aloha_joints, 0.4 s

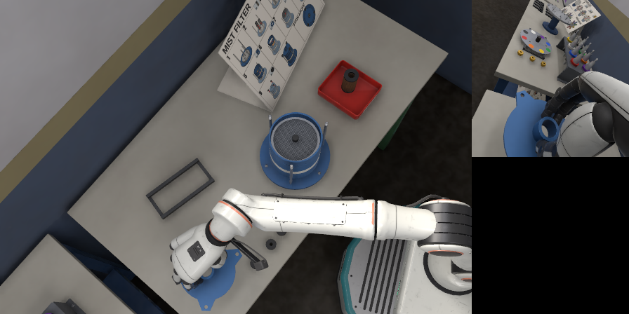R joints -11 21 76 10 64 -66, 699 230 1018, 0 0 -100, 65 76 0, 35, tips 21 38 176, 34 95 178, 9 94 177, -15 61 79, -31 60 72. Torso joints 390. Camera 474 298 2308, 18 -27 -95, -95 -29 -9
[-0.196, 0.374, 1.330, 0.174, 1.120, -1.150, 0.25, 0.021, 0.038, 0.176, 0.034, 0.095, 0.178, 0.009, 0.094, 0.177, -0.015, 0.061, 0.079, -0.031, 0.060, 0.072, 0.390]

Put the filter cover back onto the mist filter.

[-0.115, 0.289, 1.343, 0.135, 1.228, -1.197, 0.15, 0.024, 0.063, 0.169, 0.032, 0.081, 0.174, 0.009, 0.083, 0.173, -0.015, 0.062, 0.079, -0.031, 0.060, 0.072, 0.390]
